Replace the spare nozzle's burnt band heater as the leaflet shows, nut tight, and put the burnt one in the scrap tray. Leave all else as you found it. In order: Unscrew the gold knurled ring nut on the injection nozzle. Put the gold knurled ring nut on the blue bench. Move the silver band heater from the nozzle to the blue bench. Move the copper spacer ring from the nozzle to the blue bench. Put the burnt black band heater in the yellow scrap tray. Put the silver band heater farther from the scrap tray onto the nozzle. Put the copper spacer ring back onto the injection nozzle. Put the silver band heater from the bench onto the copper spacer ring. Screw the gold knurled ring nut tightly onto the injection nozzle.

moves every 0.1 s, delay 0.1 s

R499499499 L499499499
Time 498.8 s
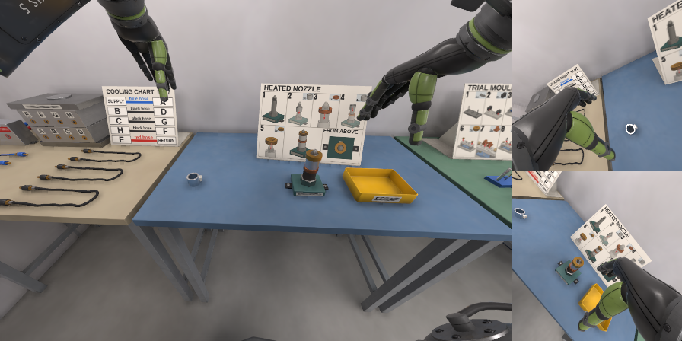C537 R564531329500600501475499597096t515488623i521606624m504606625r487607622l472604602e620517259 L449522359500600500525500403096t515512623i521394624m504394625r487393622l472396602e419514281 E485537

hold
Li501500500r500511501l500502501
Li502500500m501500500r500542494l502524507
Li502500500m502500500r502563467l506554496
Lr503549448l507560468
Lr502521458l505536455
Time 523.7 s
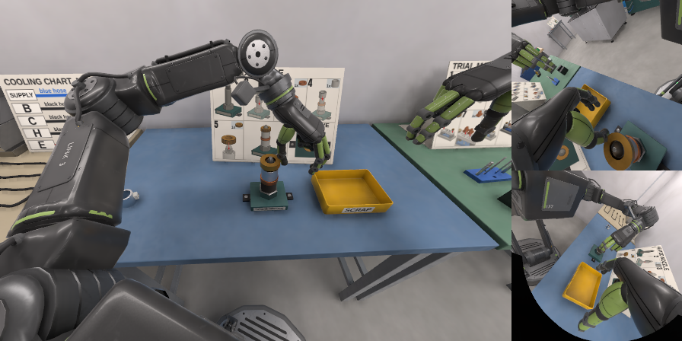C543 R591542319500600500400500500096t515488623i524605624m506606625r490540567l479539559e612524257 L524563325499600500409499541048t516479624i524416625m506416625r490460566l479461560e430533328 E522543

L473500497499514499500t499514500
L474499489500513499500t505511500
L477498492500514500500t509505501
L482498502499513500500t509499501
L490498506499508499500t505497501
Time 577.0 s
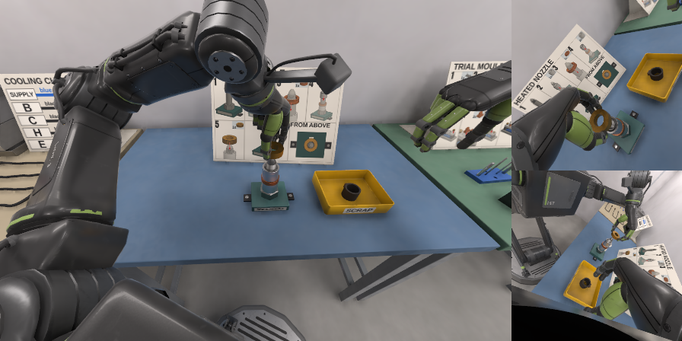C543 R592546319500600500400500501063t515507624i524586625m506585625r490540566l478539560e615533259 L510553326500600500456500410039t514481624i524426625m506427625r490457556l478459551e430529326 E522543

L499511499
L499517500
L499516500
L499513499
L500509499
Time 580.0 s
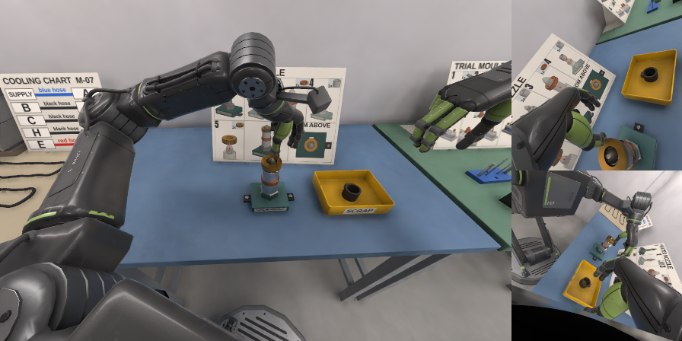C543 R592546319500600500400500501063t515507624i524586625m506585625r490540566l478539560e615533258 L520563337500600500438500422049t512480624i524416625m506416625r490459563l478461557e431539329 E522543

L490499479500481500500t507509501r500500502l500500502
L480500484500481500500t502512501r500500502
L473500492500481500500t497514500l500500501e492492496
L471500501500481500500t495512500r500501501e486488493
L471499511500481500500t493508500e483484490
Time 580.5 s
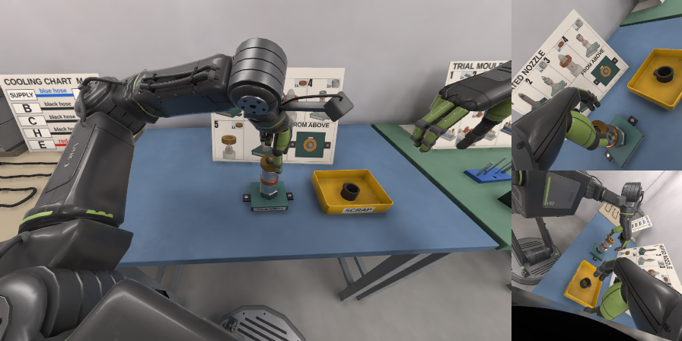C543 R592546319500600500400500501063t515507624i524586625m506585625r490540566l478539560e615533259 L513563330500600500468500405061t527492624i524416625m506416625r490459565l478461560e433533329 E522543

L477499519501481500500t492500500e487484491
R499499500 L486499523501481500500t491493500e497486494
L497500524500480500500t491488500e508485497
L508500521500480500500t498486500e519482498
L515499511501481500500t505488501e527479498
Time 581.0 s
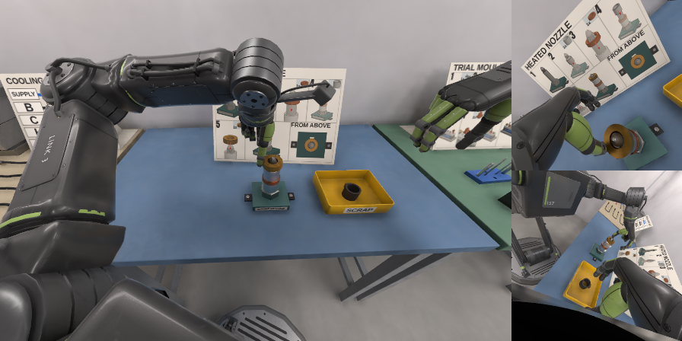C543 R592546319500600500400500501063t515507624i524586625m506585625r490540566l478539560e616533259 L506564339500600499502499400065t506497623i524416625m506416625r490460566l479461560e430526326 E522543

L518498498502480500500t510492501e532477497
L516498486501480500500t511499501e532475494
L510499478501481500500t511508501e527475491
L499500473501481500500t508516502e519477488
L488500472501481501500t501521502e510478487
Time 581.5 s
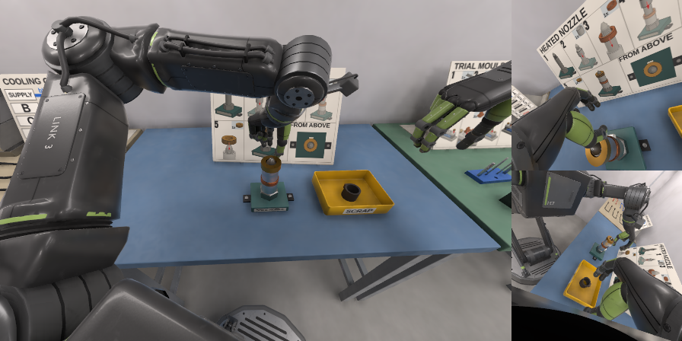C543 R592546319500600500400500501063t515507624i524586625m506585625r490540566l478539560e615533258 L511564336500600500536500407043t522474622i524416625m506416625r490460566l479461560e443514322 E522543

L478500477500481501500t494520501e501480486
L471500486500481500500t490513500e492482486
L470500497500482500500t489504500e489485487
L473500507500481501500t491497500e491488489
L481500515500481501500t494492500e498490491
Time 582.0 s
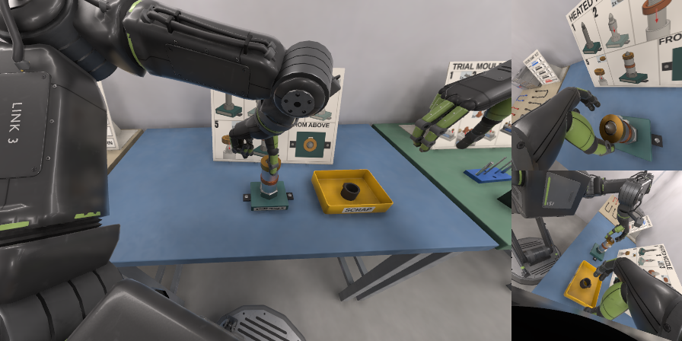C543 R592546319500600500400500501063t515507624i524586625m506585625r490540566l478539560e615533259 L500564329500600500565500424071t515503624i524416625m506416625r490460566l479461560e443503316 E522543

L491500519501481500500t500490500e507490492
L502499517501481500500t506490501e518489492
L512499512501480500500t512493502e528491495
L519499504501480500500t513499502e533493495
L523500493501480500500t513508502e536491491
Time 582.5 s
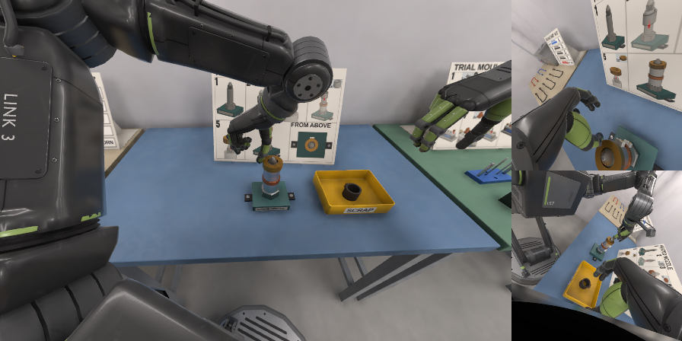C543 R592546319500600500400500501063t515507624i524586625m506585625r490540566l478539560e615533259 L500564336500600499587500450046t507478623i524416625m506416625r490460566l479461560e448498311 E522543

L520501482501480500500t511516501e533491489
L513501472501481501500t504520501
L510499472501481501500t496519500
L513497482500482501500t495513500
L512497493500486500500t491504500
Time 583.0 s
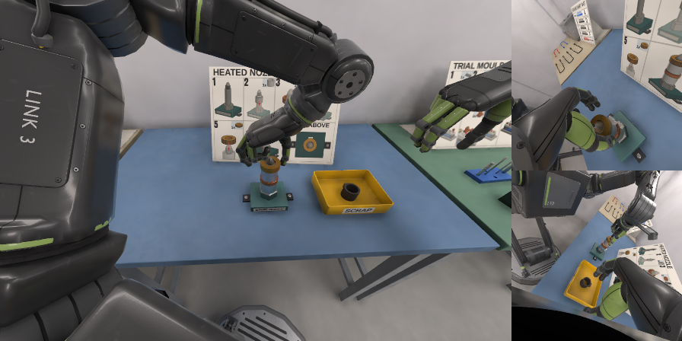C543 R592546319500600500400500501063t515507624i524586625m506585625r490540566l478539560e615533258 L507564326500600500599500484065t523496624i524416625m506416625r490460566l479461560e461494307 E522543

L506499499500493500500t493495500
Lt494492500
L499500500t498493500
hold
hold
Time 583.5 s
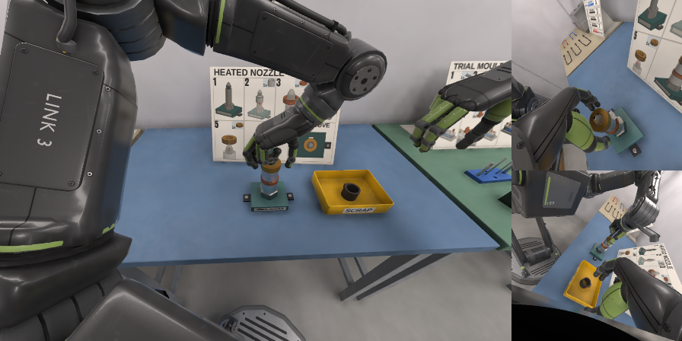C543 R592546319500600500400500501063t515507624i524586625m506585625r490540566l478539560e615533259 L510564326499600500600501493060t515491624i524416625m506416625r490460566l479461560e466495306 E522543

hold
L498499500
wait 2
L498499499
hold
Lt500494500i500506500m500506500
L499499500500501500500t500488500i500512500m500512500
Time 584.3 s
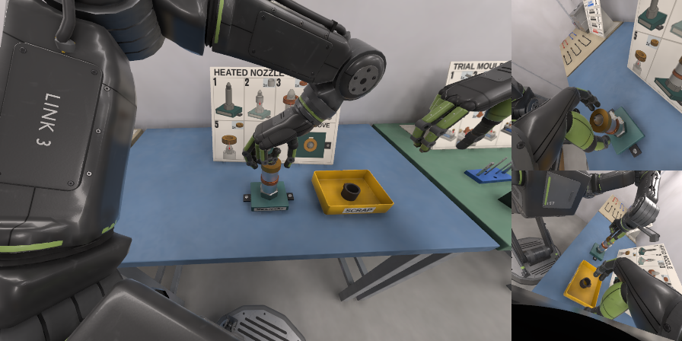C543 R592546319500600500400500501063t515507624i524586625m506585625r490540566l478539560e615533259 L510564326499600500600501493059t515490624i524416625m506416625r490460566l479461560e466495307 E522543

L499499500500502500500t500488500i500512500m500512500
L498499499500502499500t499500500i500501500m500501500
L499499499500503499500t500497499i499501499m500501499r500500499l500500499
L499500499500512500500t500491499i499503499m500503499r500500497l501500497
L499500500500524500500t501489498i499505499
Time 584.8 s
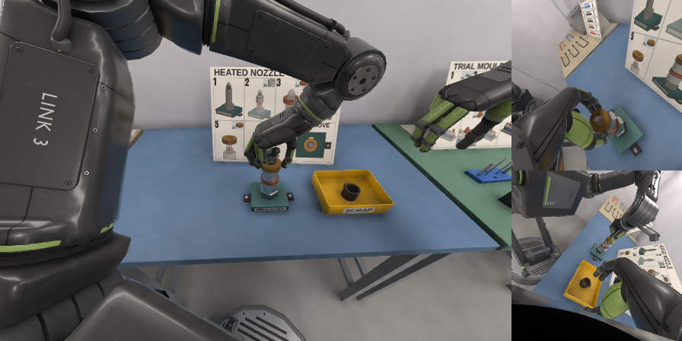C543 R592546319500600500400500501063t515507624i524586625m506585625r490540566l478539560e615533259 L510564326500600500599500487043t515483624i524424625m506424625r490460565l478461559e465495306 E522543

L498499500500536500500t500491499m500504499r500500497l501499497
L498499499500546500500t500489498i500507499m500506498r500500497l501500497e476495498
L498499499501550499500r500500497l500500498
L498499499500550499500t499490499m500506499r500500497l500500498
L499499499500550500500
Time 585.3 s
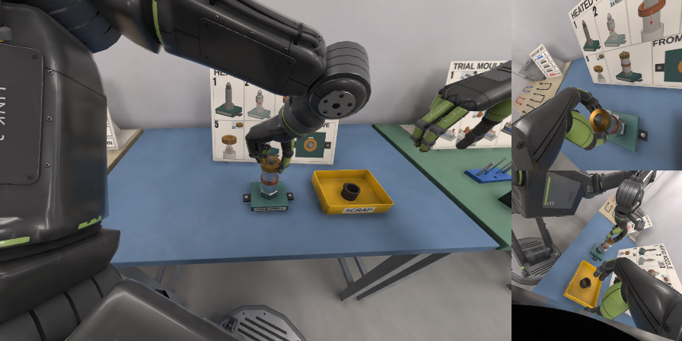C543 R592546319500600500400500501063t515507624i524586625m506585625r490540566l478539560e615533259 L510564326500600500562500422041t516481624i524425625m506425625r490460560l479461555e454493307 E522543

L499499499500551500500r500499497l500499498e454512507
L499499499500551500500
L499499499500550500500
L499500499500550499500r499499499l500499499e450533508
L498500499500551499500
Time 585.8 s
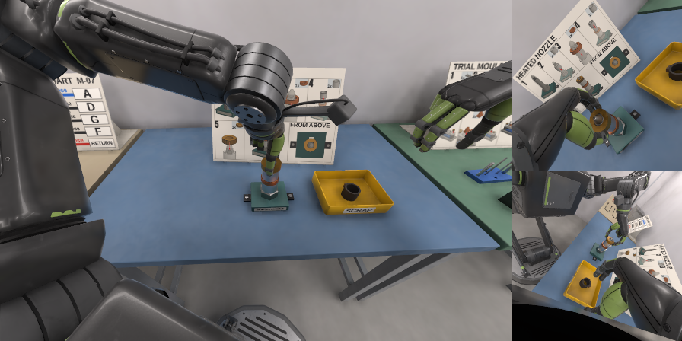C543 R592546319500600500400500501063t515507624i524586625m506585625r490540566l478539560e615533259 L510564326499600500473500404041t515481624i524425625m506425625r490459557l479460552e430502311 E522543

L498499498500550500500
L499500499500548500500r500498499l500499499
L499500499499548500500
L499500499499547500500
L499500499499547500500
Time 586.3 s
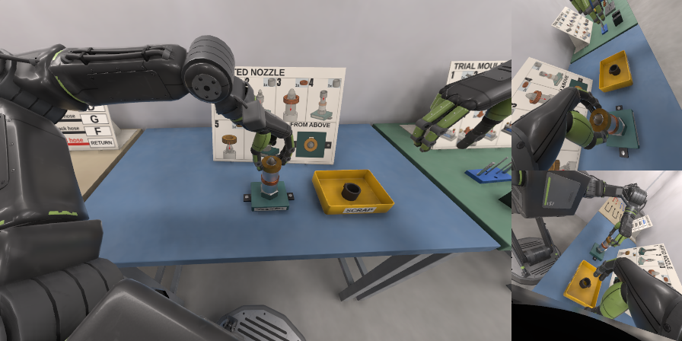C543 R592546319500600500400500501063t515507624i524586625m506585625r490540566l478539560e615533259 L510563326499600500407500463041t516481624i524425625m506425625r490457556l478458551e412521315 E522543

L499500499499548500500
L499500499499549500500
L499500499499550500500t495490498e525513518
L499501497499552500500
L499500498500552500500
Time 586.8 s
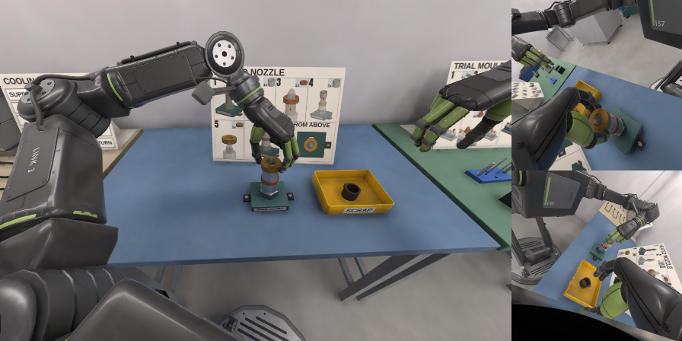C543 R592546319500600500400500501063t515507624i524586625m506585625r490540566l478539560e615533258 L510564326500600500413500550040t518480624i524425625m506425625r490457556l478458551e418532323 E522543

L500500500500552500500t493491498e546505517
L500500501500552501500
L501500500500547501500
L501500499500540501500e537500505
L499500499500527501500
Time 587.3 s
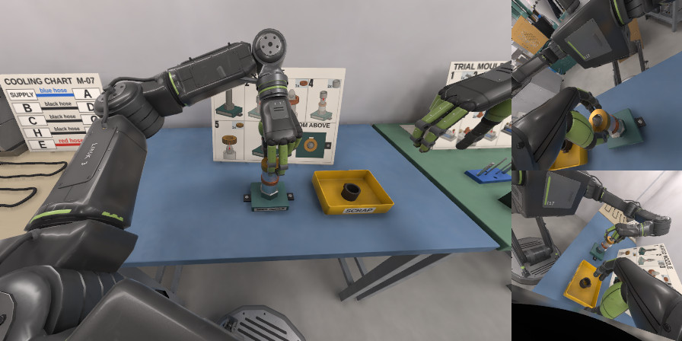C543 R592546319500600500400500501063t515507624i524586625m506585625r490540566l478539560e615533259 L510564326501600500486501599041t516481624i524426625m506425625r490457556l478458551e439535330 E522543

L499499499500512501500
hold
Lt494489498i500504500
hold
hold
L500499499501502500500t494486497i499506499m501507498
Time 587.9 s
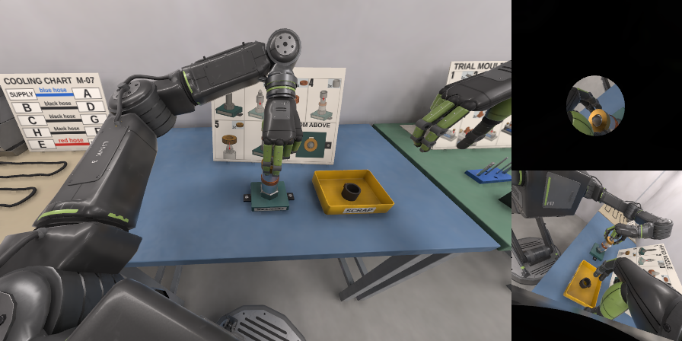C543 R592546319500600500400500501063t515507624i524586625m506585625r490540566l478539560e615533258 L510564326500600499503501600040t516481624i524426625m506425625r490457556l478458551e446535331 E522543

L500499499501506500500t496476494i499511498m500512496r500500501l501501501
L500499499500519500500t497469491i498515497m500516495e515492499
L500499499500530500500t496469490i498515496e520471492
L500499498500524500500t496468490i498517496m500517495r500500499l500500499e515470491
Lt493468490
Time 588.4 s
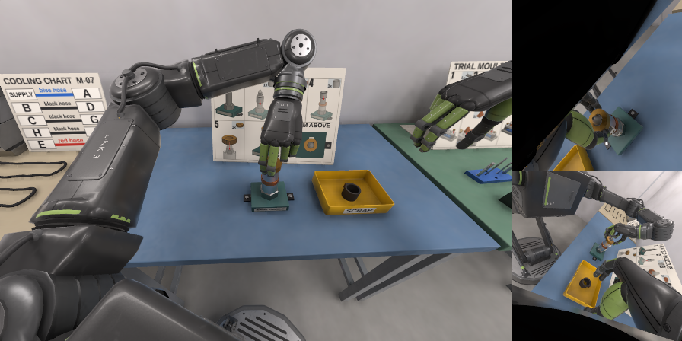C543 R592546319500600500400500501063t515507624i524586625m506585625r490540566l478539560e615533258 L510564326500600500531500595039t520480624i523426625m505427625r490457557l479459552e451529330 E522543

L499499499t491468490i499517496
Lt489469490i499516496m501514495
Lt494475494i500512498m501511497
L499499499500500500500t496491499i500505500m501504499
L499499499500498500500t500501500i500499500m500499500
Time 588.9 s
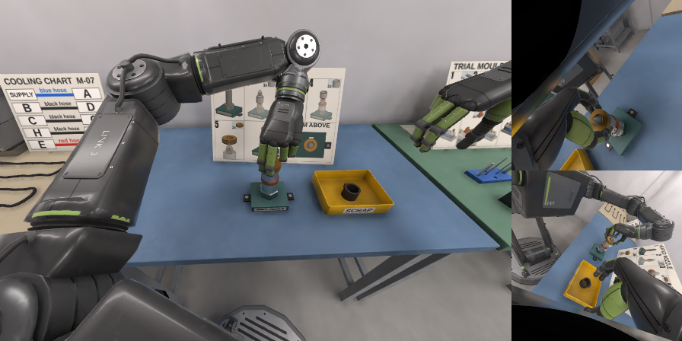C543 R592546319500600500400500501063t515507624i524586625m506585625r490540566l478539560e615533258 L510564326500600500534500594039t521481624i524426625m505427625r490457556l478459551e452526329 E522543

L499499500500493500500t500503500i499497500m500497500
L499497500500488500500t499504500i500495500m500495500
L499487499500491500500t496513500i500486500m500486500r500502503l500501503e495493497
L498476499500497500500t495511500i500489500m501488500r500502506e501487495
L496472498500497500500t496507500i500494500m501493500r500502506l501502506e500487495
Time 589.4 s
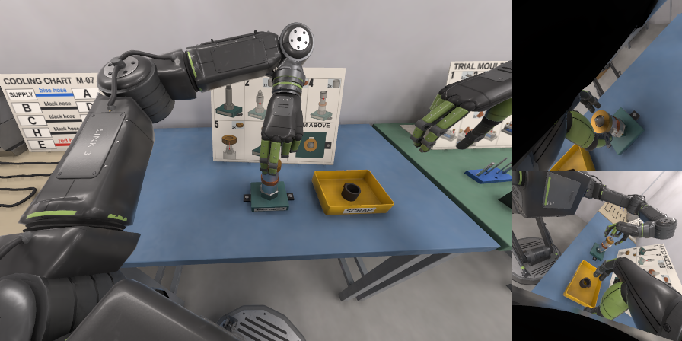C543 R592546319500600500400500501063t515507624i524586625m506585625r490540566l478539560e615533258 L510560326500600500521500598060t519491625i523415626m505416626r490459558l478459552e450525328 E522543

L492473496500495500500t497501500r500500503e493489495
L483480493500491500500r500500502l500500503e480492495
L475488490500486500500r500500502l500500502e466496494
L471492489500483500500r500500502e459499493
L470492488500482500500r500500502l501500502e458500491
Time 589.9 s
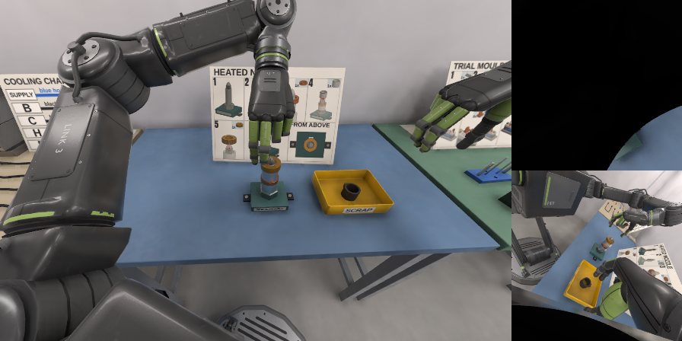C543 R592546319500600500400500501063t515507624i524586625m506585625r490540566l478539560e615533258 L502550323500600500503500600066t516494625i523413626m506413626r490460564l478461558e441519325 E522543

L471493488500483500500r500500502e459501488
L471493488500483500500
L471492488500482500500
L471492488500482500500
L471492488499483500500
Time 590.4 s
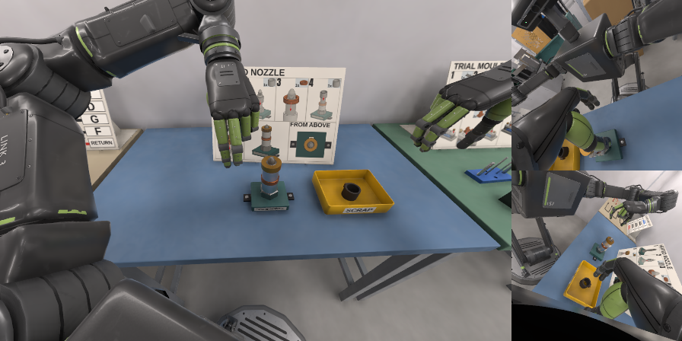C543 R592546319500600500400500501063t515507624i524586625m506585625r490540566l478539560e615533259 L486546317500600500470500595066t516494625i523413626m506413626r490460566l479461560e419520318 E522543

L471492488499483500500
L475493490500485500500
L481495492500488500500e477505484
L490497495500493500500
L497498497
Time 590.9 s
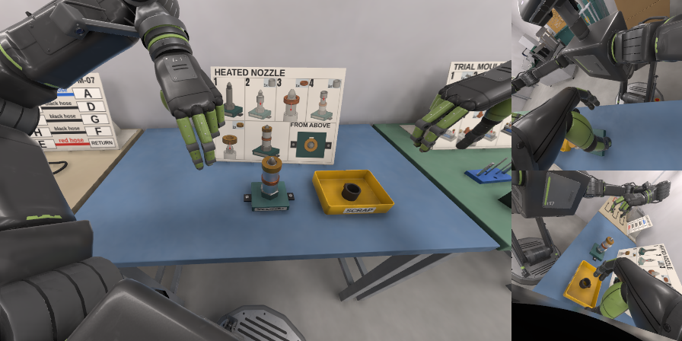C543 R592546319500600500400500501063t515507624i524586625m506585625r490540566l478539560e615533259 L473543312500600500446500584066t516494625i523413626m506413626r490460566l479461560e402525309 E522543

hold
hold
hold
hold
hold
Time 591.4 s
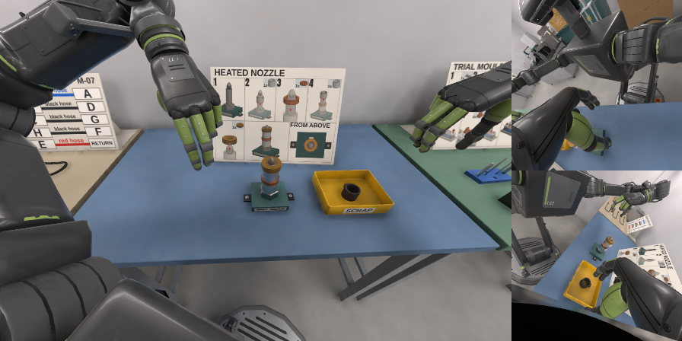C543 R592546319500600500400500501063t515507624i524586625m506585625r490540566l478539560e615533259 L473543312500600500445500584066t516494625i523413626m506413626r490460566l479461560e401525308 E522543

hold
hold
hold
hold
hold
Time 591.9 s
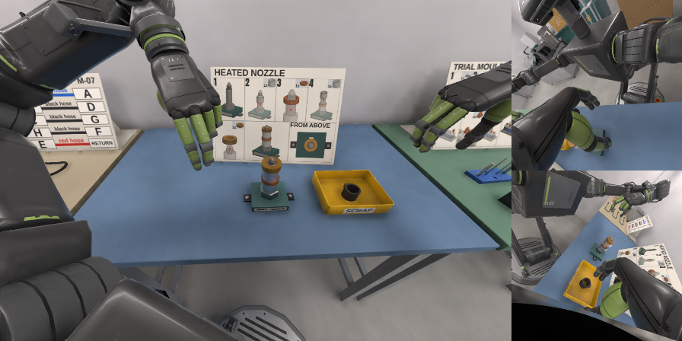C543 R592546319500600500400500501063t515507624i524586625m506585625r490540566l478539560e615533259 L473543312500600500445500584066t516494625i523413626m506413626r490460566l479461560e401525308 E522543

done
